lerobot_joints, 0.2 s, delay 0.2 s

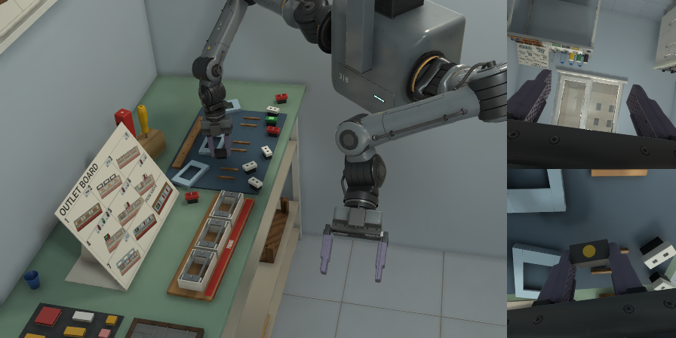R joints 62 94 -106 111 -42 -4 50, 261 -480 63, 7 17 -98, -78 62 5, 42. L joints 143 47 -147 129 -81 -39 -156, 511 431 420, 66 56 -50, -64 77 0, 94. Torso joints 604. Base. Camera 1136 1103 1403, -42 -66 -62, -81 58 -7
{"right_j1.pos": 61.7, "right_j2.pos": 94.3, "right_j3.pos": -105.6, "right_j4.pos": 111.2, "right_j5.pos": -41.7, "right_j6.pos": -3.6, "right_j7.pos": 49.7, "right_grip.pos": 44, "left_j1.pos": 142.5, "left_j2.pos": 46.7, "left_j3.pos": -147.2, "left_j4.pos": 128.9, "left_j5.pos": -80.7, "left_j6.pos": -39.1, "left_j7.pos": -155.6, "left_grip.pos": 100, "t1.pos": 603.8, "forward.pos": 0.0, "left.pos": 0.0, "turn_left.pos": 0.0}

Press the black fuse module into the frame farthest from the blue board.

{"right_j1.pos": 63.9, "right_j2.pos": 83.4, "right_j3.pos": -101.9, "right_j4.pos": 110.2, "right_j5.pos": -62.4, "right_j6.pos": -14.5, "right_j7.pos": 66.0, "right_grip.pos": 34, "left_j1.pos": 142.6, "left_j2.pos": 46.8, "left_j3.pos": -147.2, "left_j4.pos": 129.0, "left_j5.pos": -80.6, "left_j6.pos": -39.1, "left_j7.pos": -155.6, "left_grip.pos": 100, "t1.pos": 603.8, "forward.pos": 0.0, "left.pos": 0.2, "turn_left.pos": 0.0}
